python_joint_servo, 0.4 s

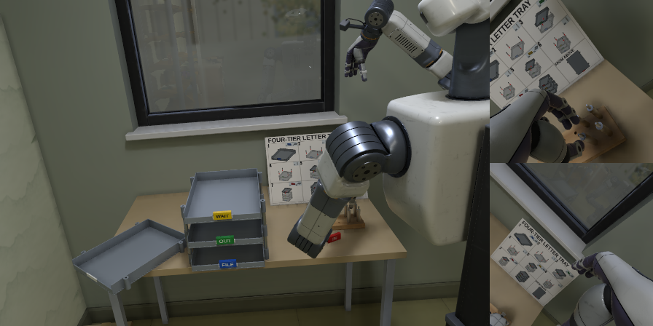R joints 95 12 -50 81 51 -112 50, 608 -47 553, 0 0 -100, 100 0 0, 96, tips 15 -12 123, 21 106 124, 4 106 125, -13 107 122, -28 104 102. L joints 28 9 -47 97 3 -78 38, 553 -8 104, 5 -1 -100, -98 19 -5, 23, tips 15 -28 124, 24 -65 125, 6 -66 125, -10 -40 66, -21 -39 59. Torso joints 755. Base. Camera -579 564 761, 92 -16 -36, -20 -98 -8
right.servo_j([1.661, 0.215, -0.878, 1.414, 0.896, -1.950, 0.869])
right.gripper.move(0.096)
right.move_thumb(0.015, -0.012, 0.123)
right.move_index(0.021, 0.106, 0.124)
right.move_middle(0.004, 0.106, 0.125)
right.move_ring(-0.013, 0.107, 0.122)
right.move_little(-0.028, 0.104, 0.102)
left.servo_j([0.497, 0.150, -0.818, 1.689, 0.047, -1.362, 0.671])
left.gripper.move(0.023)
left.move_thumb(0.015, -0.028, 0.124)
left.move_index(0.024, -0.065, 0.125)
left.move_middle(0.006, -0.066, 0.125)
left.move_ring(-0.010, -0.040, 0.066)
left.move_little(-0.021, -0.039, 0.059)
torso.move(0.755)
base.move(0.000, 0.000, 0.000)

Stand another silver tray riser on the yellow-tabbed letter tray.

left.servo_j([0.467, 0.150, -0.829, 1.621, 0.022, -1.274, 0.682])
left.gripper.move(0.013)
left.move_thumb(0.015, -0.033, 0.124)
left.move_index(0.024, -0.061, 0.125)
left.move_middle(0.006, -0.061, 0.125)
left.move_little(-0.022, -0.039, 0.058)
